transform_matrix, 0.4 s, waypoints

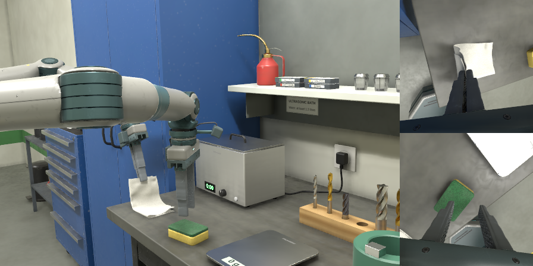R 613 -417 98, 0 0 -100, -76 -65 0, 49. L 655 -84 93, 0 -35 -94, 0 -94 35, 3. Camera 76 -1280 474, 55 81 -18, 82 -57 -4
right matrix: 0.651 -0.759 -0.003 0.613 -0.759 -0.651 -0.003 -0.417 0.001 0.004 -1.000 0.098; gripper: 0.049
left matrix: 1.000 0.003 0.003 0.655 0.004 -0.936 -0.351 -0.084 0.002 0.351 -0.936 0.093; gripper: 0.003

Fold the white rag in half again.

right matrix: 0.650 -0.760 -0.003 0.613 -0.760 -0.650 -0.003 -0.417 0.001 0.004 -1.000 0.097
left matrix: 1.000 0.003 0.003 0.654 0.004 -0.960 -0.281 -0.108 0.002 0.281 -0.960 0.087; gripper: 0.000
